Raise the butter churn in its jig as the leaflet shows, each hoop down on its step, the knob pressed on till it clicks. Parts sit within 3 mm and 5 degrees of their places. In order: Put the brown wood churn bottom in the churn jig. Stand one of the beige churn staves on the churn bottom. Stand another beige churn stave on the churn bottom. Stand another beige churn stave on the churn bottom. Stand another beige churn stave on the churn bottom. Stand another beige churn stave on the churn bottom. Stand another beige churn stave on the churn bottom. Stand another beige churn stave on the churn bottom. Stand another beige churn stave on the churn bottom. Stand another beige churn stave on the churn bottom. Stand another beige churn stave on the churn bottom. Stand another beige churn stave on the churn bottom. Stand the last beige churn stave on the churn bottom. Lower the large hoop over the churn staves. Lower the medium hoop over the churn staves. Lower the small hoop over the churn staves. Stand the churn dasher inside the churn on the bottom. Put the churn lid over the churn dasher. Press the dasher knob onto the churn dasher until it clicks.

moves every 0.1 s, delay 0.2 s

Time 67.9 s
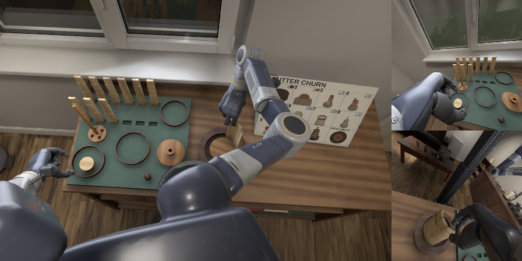C567 R528732356503600498454500411022t515528625i524566626m504564625r490542557l478541552e550666312 L397712308537591519546500411029t515484624i515423626m506457574r490460566l479461559e401716216

R444499510500534501500r500500502e497513497
R443500510500535501500r500500502l500500502
R443500510501535501500m501500500r500500502
R444501510501535500500
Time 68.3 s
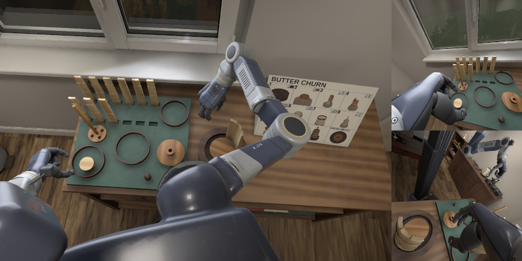C567 R507730361502600498420500440031t515524625i524570626m506570625r490541562l478540556e550666311 L397712308537591519546500411029t515484624i515423626m506457574r490460566l479461559e401717216

R444502510501535500500r500500502l500500502
R443502510501535501500r500500502
R443502511502536501500
R444503511502536500500l501500501
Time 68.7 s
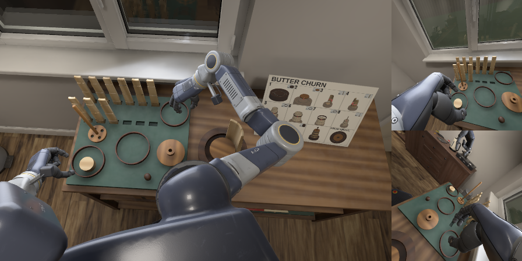C567 R483730366501600497401501488031t515524625i524570626m507570625r490540565l478540558e548674309 L397712308537591519546500411029t515484624i515423626m506457574r490460566l479461559e401717216

R445503511501534500500e485503515
R445503511501533500500e477507518
R444504511502534500500e465522515
R443504511502535500500e455527515
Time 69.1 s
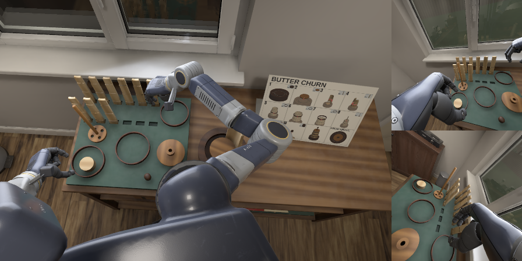C567 R459732372501600497408502539031t515524625i524570626m507570625r490541566l479539559e543677313 L397712308537591519546500411029t515484624i515423626m506457574r490460566l479461559e401717216

R443503511502535500500e448521519
R443502512502535500500e441513522
R443503512502535499500e433506523
R443503511502535499500e426498522
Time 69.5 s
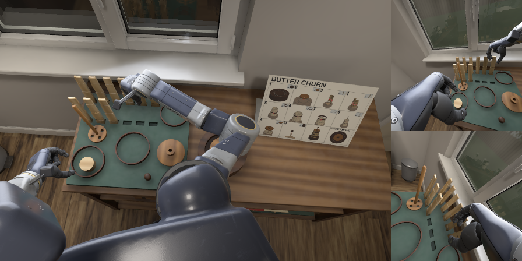C567 R432734378499600498444501583031t515524625i524570626m507570625r490541566l479539559e518686323 L397712308537591519546500411029t515484624i515423626m506457574r490460566l479461559e401716216

R444503511502535499500e421490517
R448503510502533499500e419484509
R461507506502524499500
R476511502502515500500
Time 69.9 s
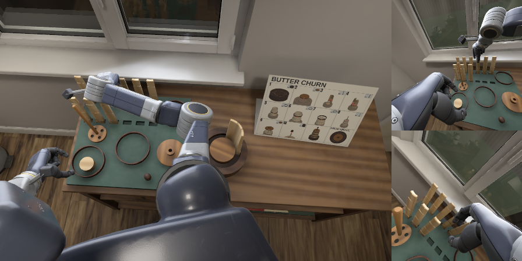C567 R411735383500600499486501599031t515524625i524570626m507570625r490541566l479539559e494685330 L397712308537591519546500411029t515484624i515423626m506457574r490460566l479461559e401717216

R491509500501508500500
R499503499
hold
hold
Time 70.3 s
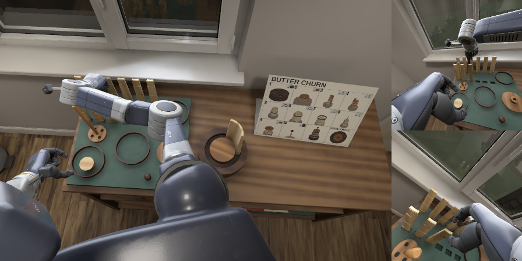C567 R401739384500600500507500600031t515524625i524570626m507570625r490541566l479539559e474681329 L397712308538591519546500411029t515484624i515423626m506457574r490460566l479461559e402716216

hold
hold
hold
hold
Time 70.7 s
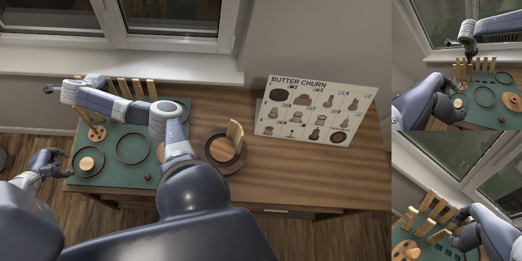C567 R401739384500600500506500600031t515524625i524570626m507570625r490541566l479539559e474681329 L397712308537591519546500411029t515484624i515423626m506457574r490460566l479461559e402716216

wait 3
R501500500
hold
hold
R501499499
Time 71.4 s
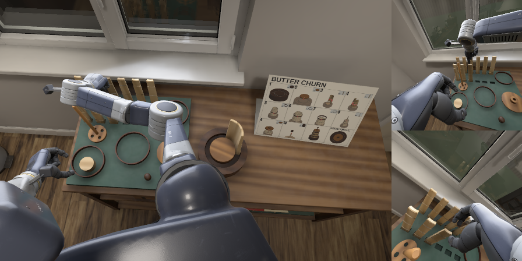C567 R401739384500600500506500600031t515524625i524570626m507570625r490541566l479539559e474681329 L397712308537591519546500411029t515484624i515423626m506457574r490460566l479461559e402716216

hold
R501500499
R501507500
R500516500
R500522500
R500523501
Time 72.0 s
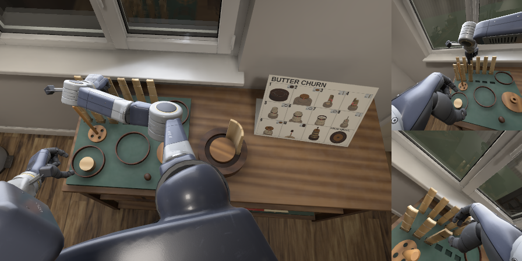C567 R401743384500600500506500600031t515524625i524570626m507570625r490541566l479539559e473682328 L397712308537591519546500411029t515484624i515423626m506457574r490460566l479461559e402716216

R500521500
R501517498
R501509498
R501502499
